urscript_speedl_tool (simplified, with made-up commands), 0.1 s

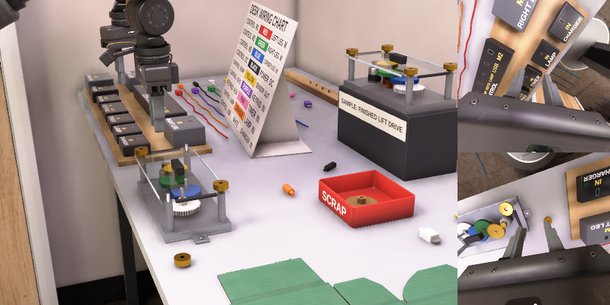R -151 353 1136, 0 100 0, -26 0 96, 38. L -240 318 1390, 0 100 0, -81 0 -59, 35. Base. Camera 1272, -1 35 94, 100 3 0

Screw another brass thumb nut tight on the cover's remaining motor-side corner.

right: speedl(in_tool([-0.028, 0.018, 0.011, 0.02, 0.01, -1.45]), a=5)
right: rq_move(167)
left: speedl(in_tool([0.000, 0.000, 0.000, 0.00, 0.00, 0.00]), a=5)
left: rq_move(174)
set_base([0.000, 0.000, 0.00])
